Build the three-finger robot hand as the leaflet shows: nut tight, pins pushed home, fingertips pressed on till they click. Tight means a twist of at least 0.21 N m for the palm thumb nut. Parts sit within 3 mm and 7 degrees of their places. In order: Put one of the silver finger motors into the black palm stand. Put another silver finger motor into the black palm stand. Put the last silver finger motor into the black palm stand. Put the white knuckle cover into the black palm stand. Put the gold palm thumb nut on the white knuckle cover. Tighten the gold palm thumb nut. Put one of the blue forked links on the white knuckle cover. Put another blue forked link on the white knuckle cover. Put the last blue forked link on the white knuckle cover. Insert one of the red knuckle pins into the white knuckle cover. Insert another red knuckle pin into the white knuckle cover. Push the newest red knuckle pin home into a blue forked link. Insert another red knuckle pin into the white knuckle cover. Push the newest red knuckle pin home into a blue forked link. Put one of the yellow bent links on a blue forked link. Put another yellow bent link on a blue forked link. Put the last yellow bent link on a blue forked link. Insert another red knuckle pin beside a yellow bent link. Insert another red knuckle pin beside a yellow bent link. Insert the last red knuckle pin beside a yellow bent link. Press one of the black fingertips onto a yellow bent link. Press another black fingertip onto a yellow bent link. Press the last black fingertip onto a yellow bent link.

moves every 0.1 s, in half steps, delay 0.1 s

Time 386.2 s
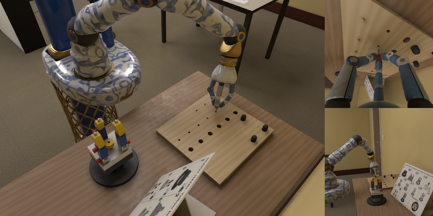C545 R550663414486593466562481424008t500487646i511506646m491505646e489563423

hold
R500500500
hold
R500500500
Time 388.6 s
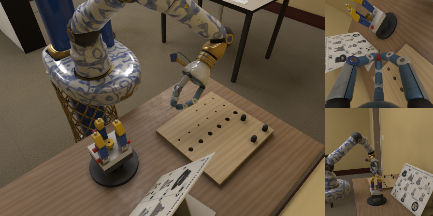C545 R508638388441557443533582547008t500487646i511506646m491504646e478557415

R441498462530470561500e501498506
R441498462533472562500t500512494i488490492m511494494e501498506
R437500460535476561500e501502497
R436502456536478563500e502504495
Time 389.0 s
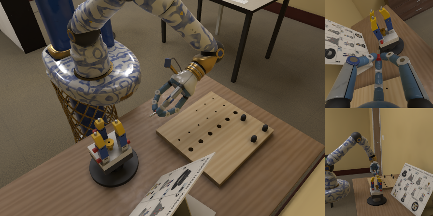C545 R495637379431541440484572567008t500487646i511506646m491504646e478556416

R437506455530484552500e498506492
R445510462521490532500
R462510472510496515500
R478508482
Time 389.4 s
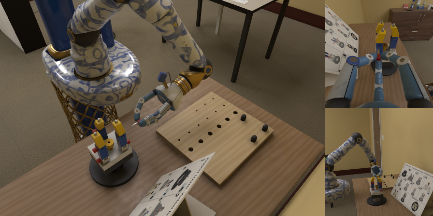C545 R482638370426529439457548576008t500487646i511506646m491504646e477557414

R489504492
hold
hold
R500500500
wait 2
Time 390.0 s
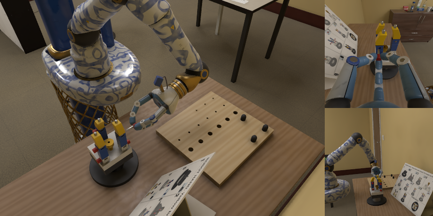C545 R480639369426529439456548576008t500487646i511506646m491504646e476557412

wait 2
R497500499
R493502499498498501500
R490502498497498504500
R492502497
R494502496
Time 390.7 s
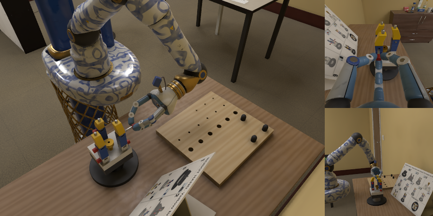C545 R478639368426527438455548575008t500487646i511506646m491504646e476557412

R494502496
R495504498
R494502496
R492500493
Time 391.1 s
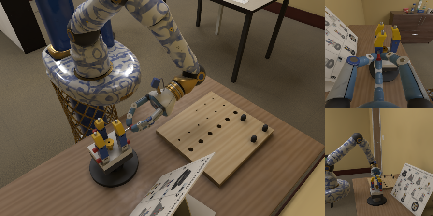C545 R477640368426527438455548575008t500487646i511506646m491504646e476557412

R492500493i488489492m510494495
R492500493
R491500491
R489498492
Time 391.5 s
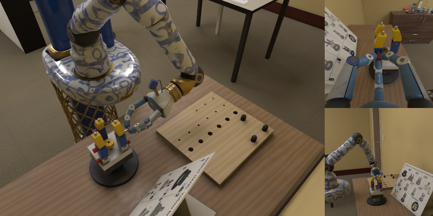C545 R476640366426527438455548575008t500487646i511505646m491504646e475557411

R493498495
hold
hold
hold
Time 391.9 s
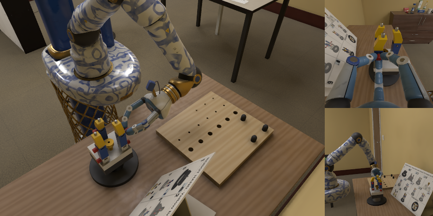C545 R474640365426527438455548575008t500487646i512505646m492504646e474557411

Rt500508496i492494495m506496496
Rt500501499i499499499m501499499
Rt500499500i501500500m499500500
Rt500498500i501500500m499501500
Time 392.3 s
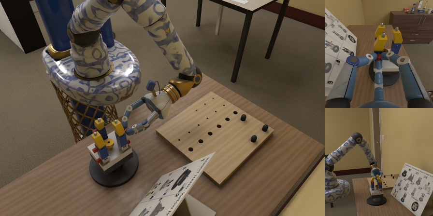C545 R474640365426527438455548575009t500486646i512506646m491505646e474557411

R500500500t500498500i502501500m498501500
Rt500498500i502501500m498501500
Rt500495500i505503500m493504500
Ri504503500m493504500
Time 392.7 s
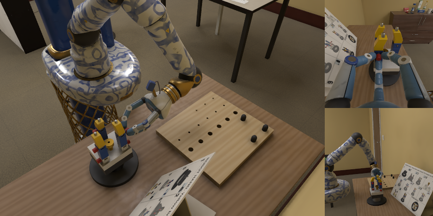C545 R474640365426527438455548575014t500483646i514507646m489506646e474557411

Rt500497500
hold
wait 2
R500502500
hold
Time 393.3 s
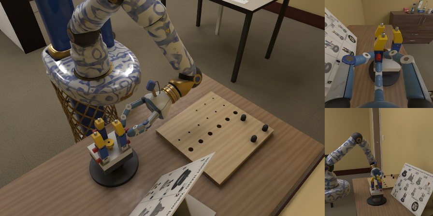C545 R474640365426527438455548575025t500480646i518510646m482510646e474557411

R501500502
R505498506
R509498509
R512498510
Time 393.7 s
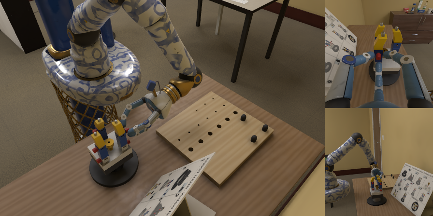C545 R475640366426527438455548575025t500480646i518510646m482510646e475557411

R510496506
R504490504
R501484502
R499482503
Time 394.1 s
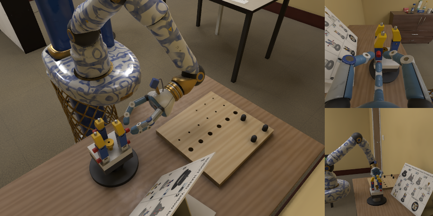C545 R477639367426527438455548575025t500480646i518510646m482510646e475557412

R498482501
R498482501
R500484500
R500490500
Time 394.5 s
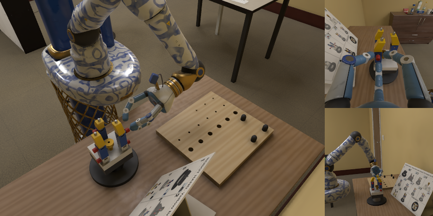C545 R476635367426527438455548575025t500480646i518510646m482510646e473554414

R497496499
R494498496
R493498495
R492498493
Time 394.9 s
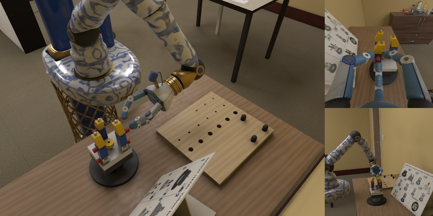C545 R476634367426527438455548575025t500480646i518510646m482510646e473553414

R493498495
R493498495
R494500496
R496500497
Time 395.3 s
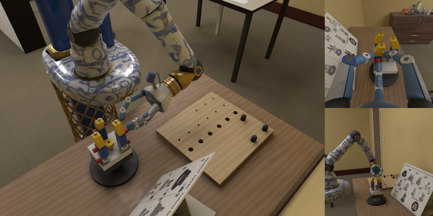C545 R474634366426527438455548575025t500480646i518510646m482510646e472552414

hold
hold
R504498504
R514496511499500498500t500497500i502502500m497502500
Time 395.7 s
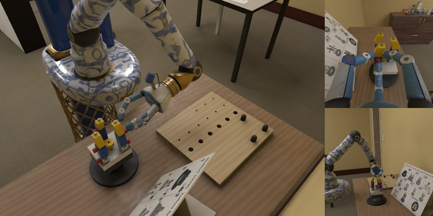C545 R474634365426527438455548575025t500480646i518510646m482510646e471552414

R532494520496502491500
R550492529490506480500i502502500e511502508
R572494536483514462500
R584496539477522445500
